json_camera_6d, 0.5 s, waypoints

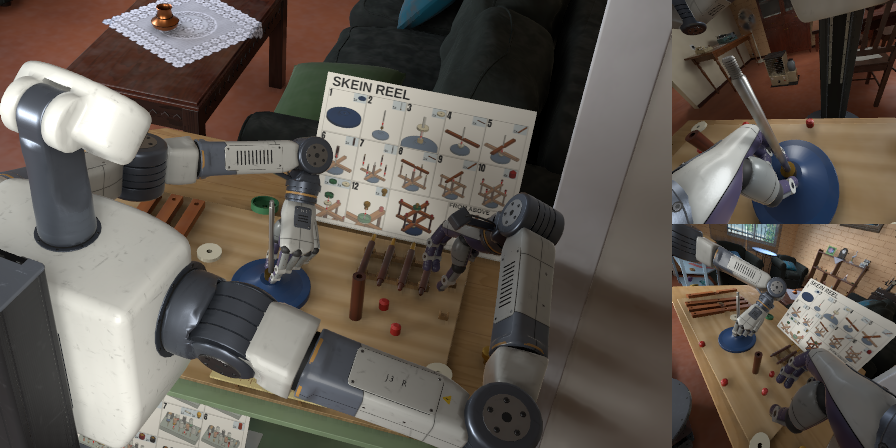R 164 80 1483, -38 76 52, -25 -63 73, 30, tips 14 24 125, 24 69 126, 7 69 125, -10 40 66, -22 39 59. L -117 86 1694, -41 75 52, -24 -63 74, 11, tips 16 -29 124, 16 -65 126, 7 -45 63, -10 -42 56, -22 -42 51. Base. Camera 1928, 6 -77 -64
{"right": {"position": [0.164, 0.080, 1.483], "rotation": [-0.889, -0.148, -0.433, -0.252, -0.630, 0.734], "gripper": 0.030, "thumb": [0.014, 0.024, 0.125], "index": [0.024, 0.069, 0.126], "middle": [0.007, 0.069, 0.125], "ring": [-0.010, 0.040, 0.066], "little": [-0.022, 0.039, 0.059]}, "left": {"position": [-0.117, 0.086, 1.694], "rotation": [-0.882, -0.179, -0.436, -0.236, -0.633, 0.737], "gripper": 0.011, "thumb": [0.016, -0.029, 0.124], "index": [0.016, -0.065, 0.126], "middle": [0.007, -0.045, 0.063], "ring": [-0.010, -0.042, 0.056], "little": [-0.022, -0.042, 0.051]}, "base": [0.000, 0.000, 0.000]}

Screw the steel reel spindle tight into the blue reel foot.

{"right": {"position": [0.164, 0.079, 1.483], "rotation": [-0.889, -0.148, -0.432, -0.252, -0.630, 0.735], "gripper": 0.030, "thumb": [0.015, 0.025, 0.125], "index": [0.024, 0.070, 0.125], "middle": [0.007, 0.069, 0.125], "ring": [-0.010, 0.040, 0.066], "little": [-0.021, 0.039, 0.060]}, "left": {"position": [-0.119, 0.086, 1.697], "rotation": [-0.442, 0.213, -0.872, -0.865, -0.359, 0.351], "gripper": 0.022, "thumb": [0.016, -0.021, 0.124], "index": [0.015, -0.072, 0.125], "middle": [0.007, -0.043, 0.072], "ring": [-0.010, -0.041, 0.064], "little": [-0.021, -0.039, 0.057]}, "base": [0.000, 0.000, 0.000]}
